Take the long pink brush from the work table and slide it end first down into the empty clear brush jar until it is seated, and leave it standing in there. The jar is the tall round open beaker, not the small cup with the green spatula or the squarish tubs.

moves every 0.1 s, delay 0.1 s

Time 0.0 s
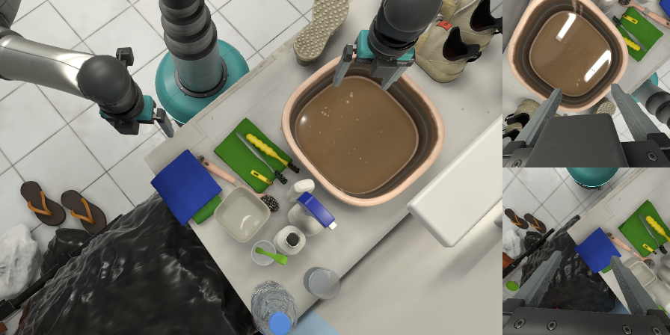C577 R450685306500600500600500494080e390640334 L554667325500600500400500506080e571616390

hold
R501500500500501500500
R502501499500502500500e502497499
R505503499500504500500e502495499
R508504499500507499495e505496498
R510506498501510499500e507499498
R513508497501513499497e509502498
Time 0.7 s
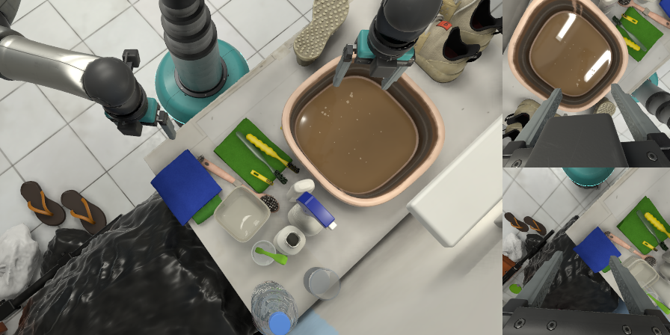C577 R452686306500600500599500488075e391639333 L554667325500600500400500506080e571616390

R515510496500516499500
R516511496500517498496
R516512496501518498500
R516512496501518498497
R516511496500518499500
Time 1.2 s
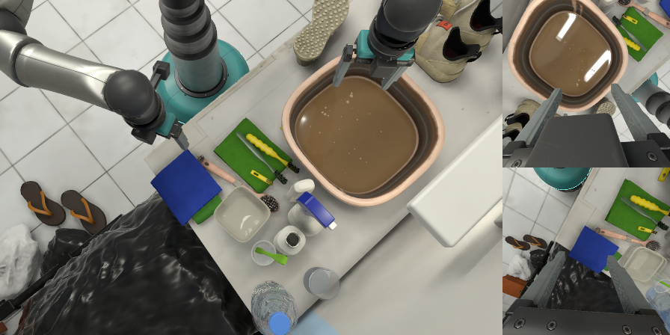C577 R460692304503600501591498459068e398641332 L554667325500600500400500506080e571616390

R515512496500519499497
R515512496500518498500
R514512497501518498496
R513512497501518498500
R513513497500518498497
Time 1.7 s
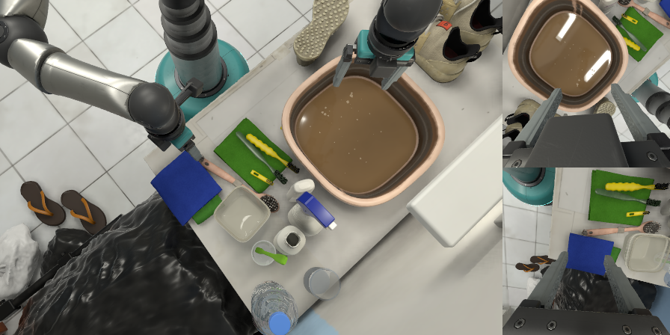C577 R469699301507600501569496428058e406646332 L554667325500600500400500506080e571616390

R512512496500518498500
R511512496501519498497
R511512496501519499500
R511512497500518499496
R510513497500518498500
